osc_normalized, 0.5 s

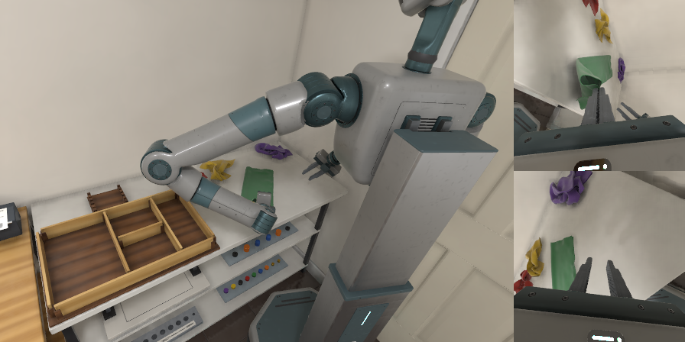R 494 -28 79, 47 33 -82, -43 -72 -54, 34. L 249 279 131, 85 -24 -47, 45 -12 88, 3. Base. Camera -566 563 855, 79 -24 -56, -21 -97 12

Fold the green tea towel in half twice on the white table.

[0.000, 0.000, 0.000, 0.000, 0.000, 0.000, 0.47, 0.238, -0.064, 0.174, -0.008, -0.058, 0.001, 1.00, 0.000, 0.000, 0.000]
